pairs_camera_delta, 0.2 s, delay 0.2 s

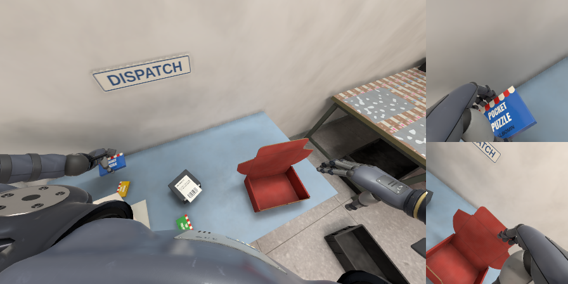R 357 131 415, -7 40 91, -40 -85 34, 96, tips 15 -12 123, 21 106 124, 4 107 125, -12 107 122, -28 104 102. L -486 105 677, 0 58 82, 47 72 -51, 74, tips 15 -6 124, 21 -95 125, 4 -95 125, -12 -95 122, -28 -91 109. Base. Camera 1565, 0 -57 -82

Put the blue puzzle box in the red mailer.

R: position x=+0 y=+0 z=+0 thumb thumb_x=+0 thumb_y=+0 thumb_z=+0 index index_x=+0 index_y=+0 index_z=+0 middle middle_x=+1 middle_y=+0 middle_z=+0 ring ring_x=+0 ring_y=+0 ring_z=+0 little little_x=+0 little_y=+0 little_z=+0 | L: position x=+85 y=-9 z=+5 rotation rx=+0.0 ry=+8.4 rz=+11.2 grip=-15 thumb thumb_x=-1 thumb_y=-21 thumb_z=-2 index index_x=+0 index_y=+12 index_z=+1 middle middle_x=+0 middle_y=+6 middle_z=+0 ring ring_x=+0 ring_y=+4 ring_z=+0 little little_x=+0 little_y=-1 little_z=+0 | base forward=+0 left=+0 turn_left=+0.0
